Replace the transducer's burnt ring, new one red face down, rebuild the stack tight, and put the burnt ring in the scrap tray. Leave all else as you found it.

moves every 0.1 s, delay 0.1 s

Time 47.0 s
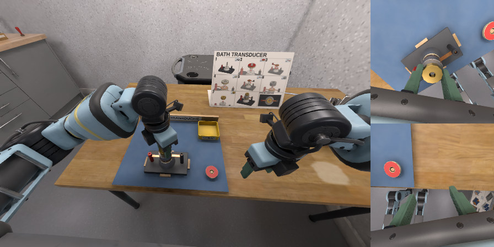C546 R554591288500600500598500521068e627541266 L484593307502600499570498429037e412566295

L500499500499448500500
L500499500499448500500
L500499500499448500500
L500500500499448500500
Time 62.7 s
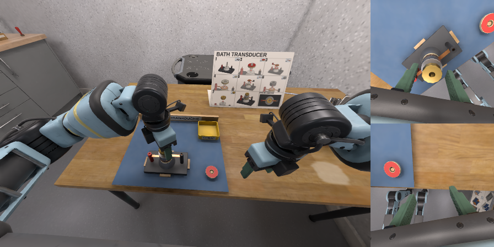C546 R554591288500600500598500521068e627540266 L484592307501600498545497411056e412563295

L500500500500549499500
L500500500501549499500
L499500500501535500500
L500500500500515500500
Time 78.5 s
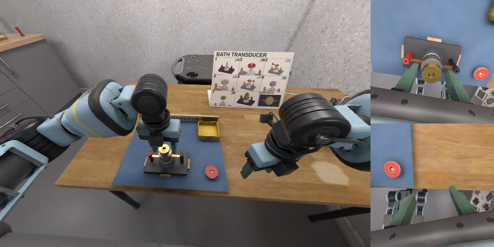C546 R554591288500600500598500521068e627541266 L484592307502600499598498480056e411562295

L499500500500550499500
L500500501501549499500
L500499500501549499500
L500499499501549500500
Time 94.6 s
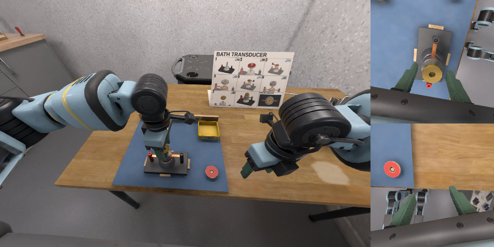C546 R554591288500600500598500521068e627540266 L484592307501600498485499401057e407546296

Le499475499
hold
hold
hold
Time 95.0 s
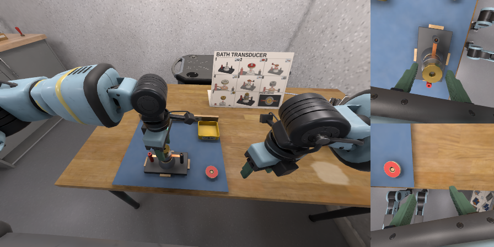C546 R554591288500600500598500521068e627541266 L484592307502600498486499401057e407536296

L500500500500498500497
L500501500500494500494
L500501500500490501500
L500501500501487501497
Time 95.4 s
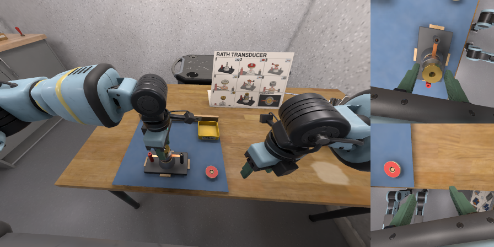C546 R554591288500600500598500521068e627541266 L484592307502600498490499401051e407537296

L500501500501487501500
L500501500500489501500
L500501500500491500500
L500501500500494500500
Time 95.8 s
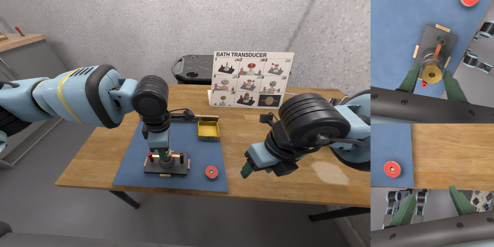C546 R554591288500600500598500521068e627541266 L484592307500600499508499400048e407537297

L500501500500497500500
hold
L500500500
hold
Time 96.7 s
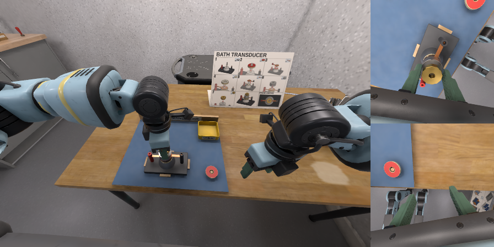C546 R554591288500600500598500521068e627541266 L484593307500600499514499401037e407537296

L500500500500500500494
hold
L500500500500500500494
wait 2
L500500500500492500500
L500500500500484500500e501496500
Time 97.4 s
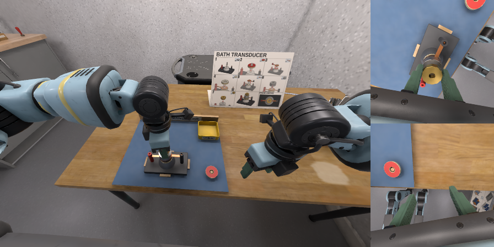C546 R554591288500600500598500521068e627541266 L484593307500600499514499401037e407537296

L500500500500481500500
L500500500500481500500
L500499500500485500504
L500499499499490500500
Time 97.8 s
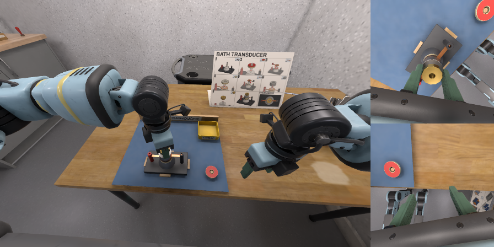C546 R554591288500600500598500521068e627540266 L484592307500600500537500407038e407536296

L500499500500492500500
L500500500500493500500
L500500500500493500500
L500500500500492500500
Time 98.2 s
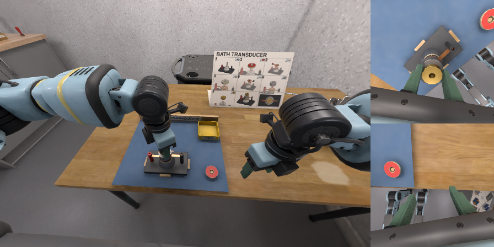C546 R547588287500600500598500520068e621538264 L478590306500600500548500412038e401533296

L500500500500488500500
L500500500500484500500
L500500500500482500500
L500500499499481500504e501497500
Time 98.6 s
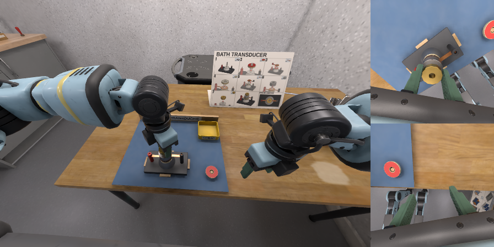C546 R554591288500600500598500521068e627541266 L484592307500600500563500423037e407536296

L500499499499480500500
L500499500500481500504
L500499500500485500500
L500500500500490500500
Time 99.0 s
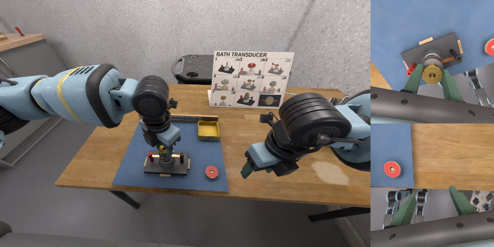C546 R554591288500600500598500521068e627541266 L484592307500600500582500442038e407535296

L501500500500493499500
L500500500500493500500
L500500499500494500500
L500500499500494500500
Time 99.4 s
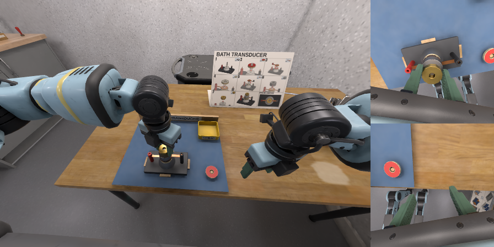C546 R554591288500600500598500521068e627541266 L484592307500600500588500453038e407535296

hold
L501500500
hold
hold
hold
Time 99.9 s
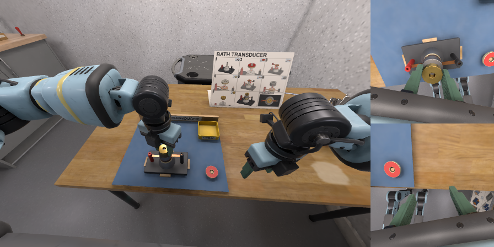C546 R554591288500600500598500521068e627541266 L484592307500600500591500458037e408535296

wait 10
L501499500
L501498500
hold
hold
L501497500
L500500500
L500501500
hold
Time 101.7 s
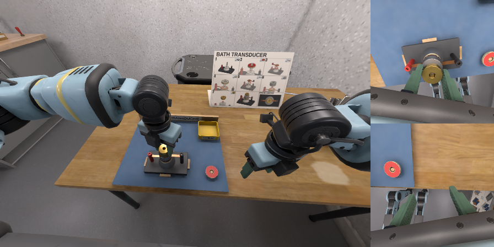C546 R554591288500600500598500521068e627541266 L484592307500600500591500458037e407535296

hold
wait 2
L500500500500492500500
L500500500500485500500
L500500500500483500500
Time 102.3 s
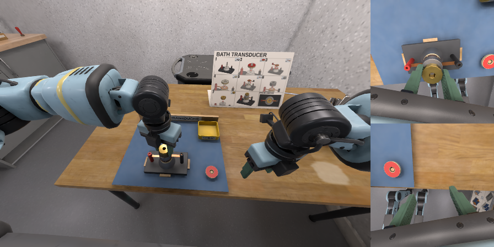C546 R554591288500600500598500521068e627541266 L484592307500600500594500465037e407535296

L500500500500484500500
L500500500500490500500
hold
hold
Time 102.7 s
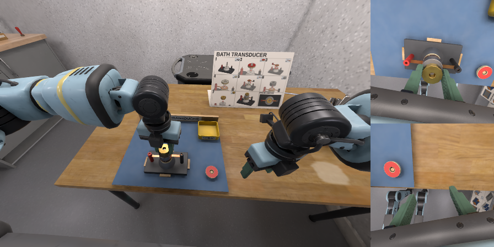C546 R554591288500600500598500521068e627541266 L484592307500600500599500483037e407536296

L500500500500491500500
L500500500500480500500
L500499500500469500500e501497500
L500499500500460500500
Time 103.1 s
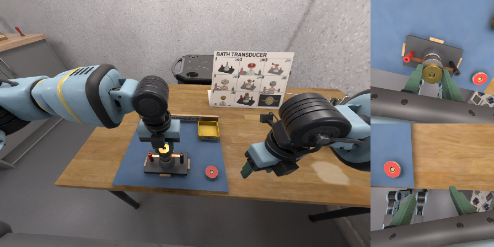C546 R554591288500600500598500521068e627541266 L484592307500600500600500504037e407536296

L500499500500456500500
L500499500500455500500e501496500
L500499500500455500500
L500499500500457500500
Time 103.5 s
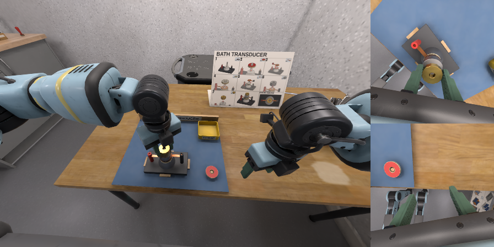C546 R547588287500600500598500520068e621538264 L478589306500600500577500563037e402532296

L500499500501465500500
L500500500500475500500e499495499
L500500500500486500500
hold
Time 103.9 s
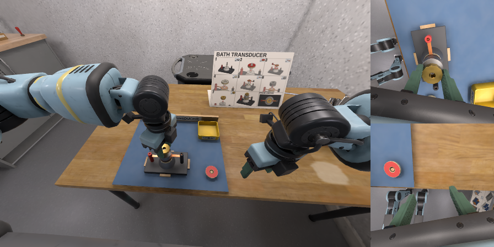C546 R554591288500600500598500521068e627541266 L484592307500600500539500592037e408534296

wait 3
L500499500
hold
hold
L500499500500500500514
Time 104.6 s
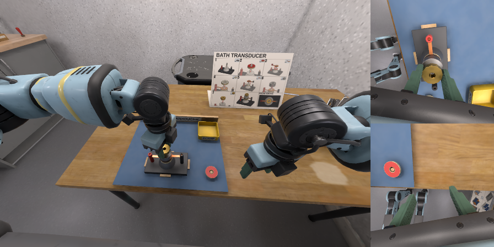C546 R554592288500600500598500521068e627541266 L484593307500600500538500592037e408534296

L500499500500500500510
hold
hold
L500501500500506500500
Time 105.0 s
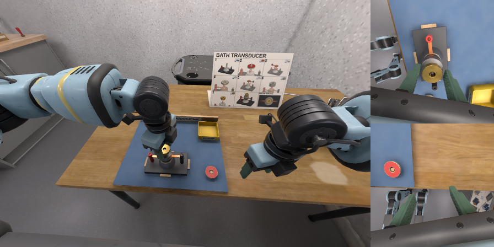C546 R554592288500600500598500521068e627541266 L484593307500600500538500592047e408534297

L500501500500517500500
L500500500500530500500
L500500500500543500500
L500500500500551500500e500501500
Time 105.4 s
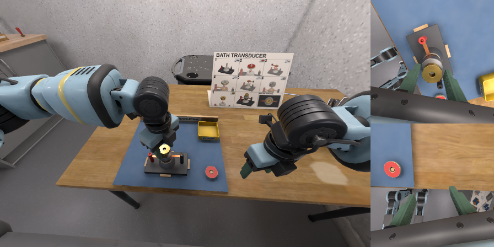C546 R554592288500600500598500521068e627541266 L484593307500600501566499575047e408535297

L500500500500553500500
L500500500500554500500
L500500500500553500500e500501500
L500500500500554500500
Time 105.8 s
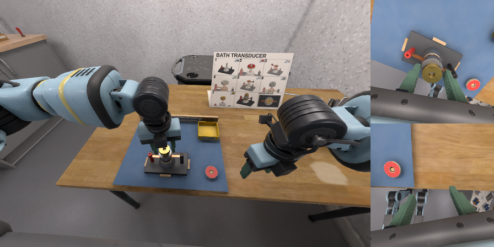C546 R554592288500600500598500521068e627541266 L484593307501600500600499505047e407536297

L500500500500554500500
L500500500500554500500e500501500
L500500500500553500500
L500500500500553500500
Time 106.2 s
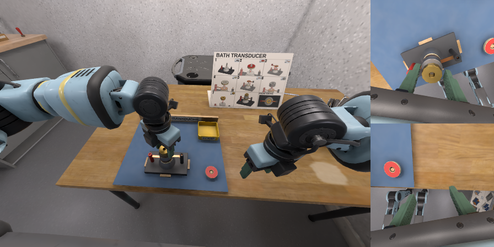C546 R554592288500600500598500521068e627541266 L484593307501600500573499431047e407537297

L500501500500554500500e500500500
L500500500500554500500
L500500500500553500500
L500500500500553500500
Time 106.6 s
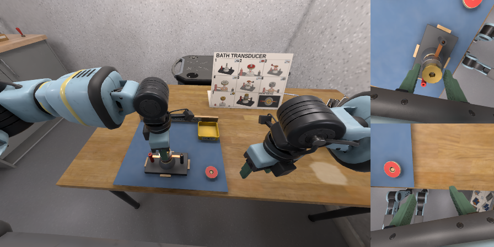C546 R554592288500600500598500521068e627541266 L484593307500600499501499400047e407537297

L500500500501554500500e500500500
L500500500501553500500
L500500500500554500500
L500501500500553500500
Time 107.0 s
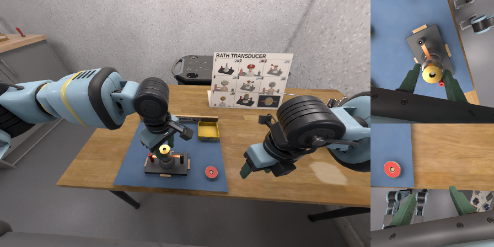C546 R554593288500600500598500521068e627541266 L484594308500600500428500430047e407538297

L500501500500553500500e500499500
L500500500500553500500
L500499500500553500500
L500500500500554500500
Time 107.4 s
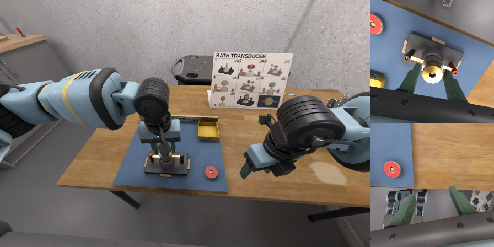C546 R554593289500600500598500521068e627541266 L484594308500600500400500503047e408539297

L500501500500554500500e499499500
L500501500500547500500
L500500500500536500500
L500500500500523500500
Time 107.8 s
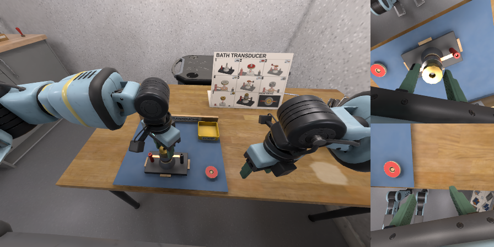C546 R554592288500600500598500521068e627541266 L484594308499600500428500569047e408539297

L500500500500510500500
hold
hold
L500500500500500500494
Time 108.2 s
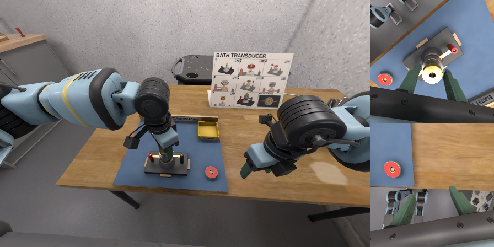C546 R554592288500600500598500521068e627541266 L484594308499600500439500579047e408540297

hold
L500500500500500500494
L500500500500500500494
hold
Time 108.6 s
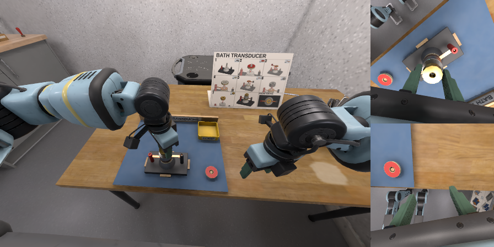C546 R554592288500600500598500521068e627541266 L484594308499600500439500579037e408540297

L500500500500500500494
hold
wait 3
L500500500500489500500
L500500500500476500500
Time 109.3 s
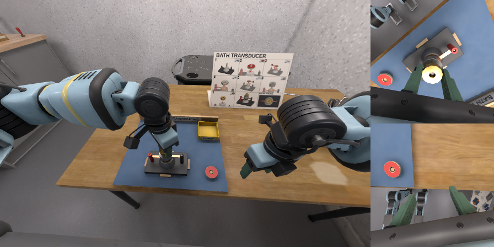C546 R554592288500600500598500521068e627541266 L484594308499600500439500579037e408540297

L500500500500462500500e500497500
L500500500500452500500
L500500500500447500500
L500500500500447500500
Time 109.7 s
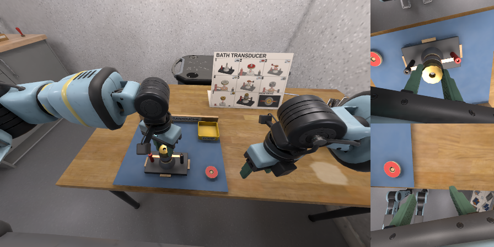C546 R554592288500600500598500521068e627541266 L484593308499600500407500538037e408539297

L500500500500447500500e501496500
L500499500500447500500
L500499500500446500500
L500499500500446500500
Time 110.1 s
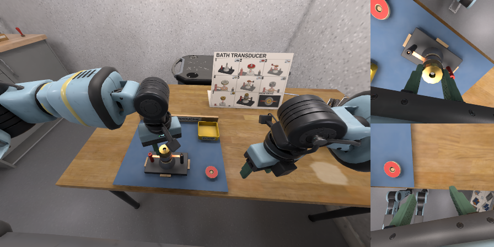C546 R554592288500600500598500521068e627541266 L484593308500600499408500460037e408538297

L501500500500447500500e500497500
L501500500500447500500
L501499500500446500500
L501499500500447500500e500497500
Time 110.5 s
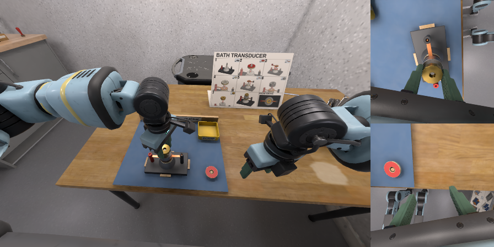C546 R554592288500600500598500521068e627541266 L484593307500600499466499406037e408538297

L501499500500447500500
L501499500500447500500
L501499500500446500500e501497500
L501499500500446500500
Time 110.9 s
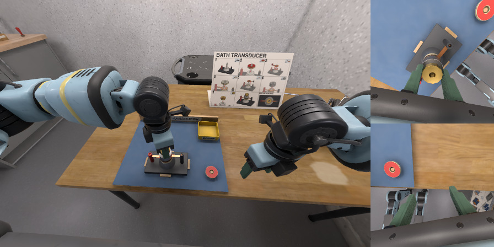C546 R554592288500600500598500521068e627541266 L484593307500600499544500410037e408537297

L501499500500447500500
L501500501500447499500e498498499
L501500501501447499500
L501499500501446500500
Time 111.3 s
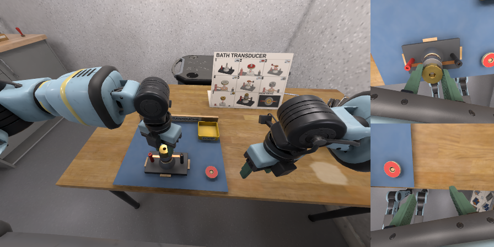C546 R554592288500600500598500521068e627541266 L484593307500600499595500469037e408536297

L501499500500446500500e499497500
L500498501500446500500
L500498501500447500500
L500498500500449500500e501495500
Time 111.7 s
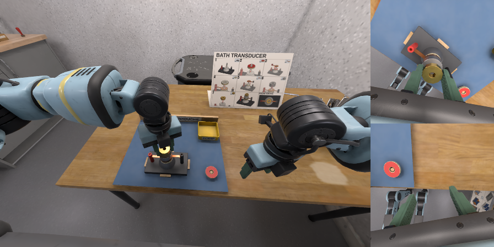C546 R554592288500600500598500521068e627541266 L484593307500600500588500548037e408535297

L500499500500457499500
L500499500500469500500
L500498500500484500500
hold
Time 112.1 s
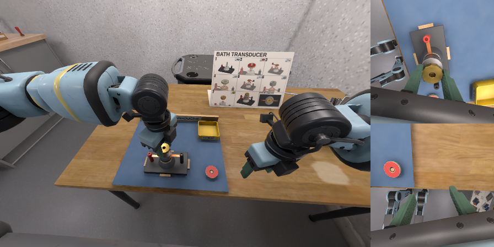C546 R547588287500600500598500520068e621538264 L478589307500600500543500590037e401530296

L500500500
hold
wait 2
L500499500
L500497500
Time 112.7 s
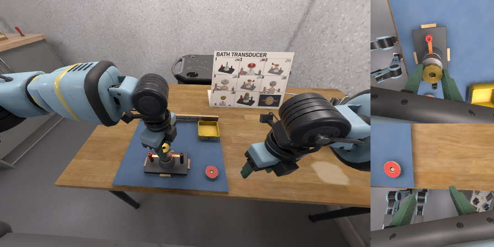C546 R554591288500600500598500521068e627541266 L484591307500600500538500592037e408533296

L500495500
L500495500
L500494500
L500493500
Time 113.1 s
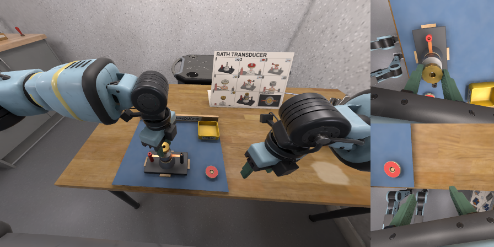C546 R554591288500600500598500521068e627541266 L484590307500600500538500592037e408532296

L500493500
L500494500
L500495500
L500495500
